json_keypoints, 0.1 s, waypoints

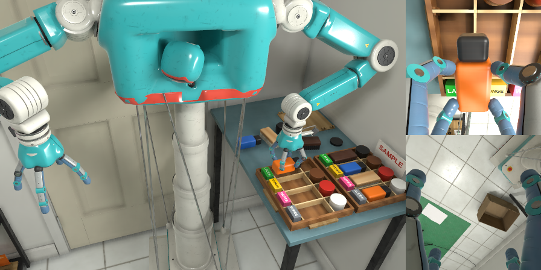R 355 -333 328, 0 0 -100, 0 100 0, 126, tips 0 -73 123, 72 0 123, 0 72 123, -72 0 123. L 109 310 101, 0 0 -100, 57 82 0, 56, tips 0 35 123, 35 0 123, 0 -35 123, -35 0 123. Base. Camera 918 -69 864, -79 10 -61, 12 99 0
{"right": {"points": [355.0, -332.1, 447.7, 354.9, -405.5, 327.9, 354.2, -259.5, 327.5], "thumb": [0.0, -72.6, 123.2], "index": [72.4, 0.0, 123.3], "middle": [0.0, 72.4, 123.3], "ring": [-72.4, 0.0, 123.3]}, "left": {"points": [108.6, 310.4, 221.3, 130.8, 341.6, 101.4, 87.4, 279.3, 101.3], "thumb": [0.0, 34.5, 122.6], "index": [35.3, 0.0, 122.5], "middle": [0.0, -34.8, 122.5], "ring": [-35.0, 0.0, 122.5]}, "base": [0.0, 0.0, 0.000]}

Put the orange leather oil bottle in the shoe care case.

{"right": {"points": [354.4, -332.6, 448.3, 354.3, -405.6, 328.3, 354.3, -259.5, 328.3], "thumb": [0.0, -72.5, 123.2], "index": [72.3, 0.0, 123.3], "middle": [0.0, 72.3, 123.3], "ring": [-72.3, 0.0, 123.3]}, "left": {"points": [200.3, 336.2, 220.2, 217.4, 360.6, 100.0, 181.9, 310.6, 100.4], "thumb": [0.0, 18.9, 117.8], "index": [12.2, 0.0, 114.7], "middle": [0.0, -12.2, 114.7], "ring": [-12.4, 0.0, 114.6]}, "base": [0.0, 0.1, 0.000]}
